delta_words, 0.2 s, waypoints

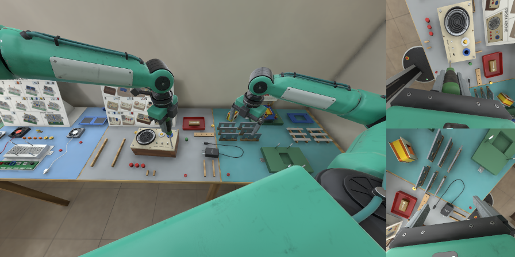R 221 426 397, 0 100 0, 64 0 -77, 110. L -104 380 342, -4 100 1, 43 1 90, 29. Base. Head -20 49. Camera 611, 0 75 66, 100 0 0

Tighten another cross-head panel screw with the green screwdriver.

L right 0 ccw 1 close 29 B500500500 E500500
